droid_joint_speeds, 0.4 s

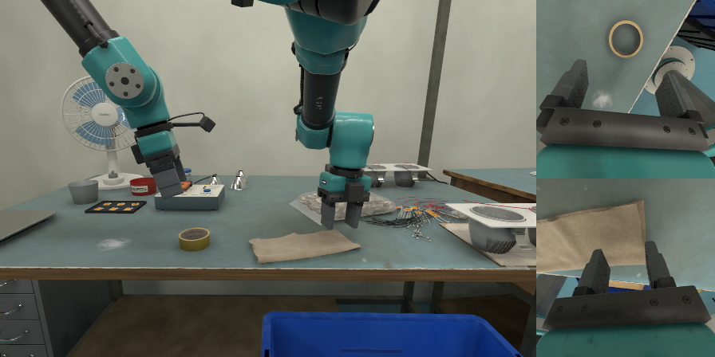R joints -11 67 63 -20 58 -25, 783 -116 49, -5 4 -100, 74 -67 -7, 48. L joints -10 34 122 -37 19 -3, 579 161 137, 19 -18 -97, -71 -70 0, 90. Camera 223 -285 277, 82 52 -23, 53 -85 1

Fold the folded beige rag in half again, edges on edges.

[0.03, 0.07, -0.17, 0.01, 0.09, -0.07, 0.49, 0.00, 0.00, 0.00, 0.00, 0.00, 0.00, 0.04]
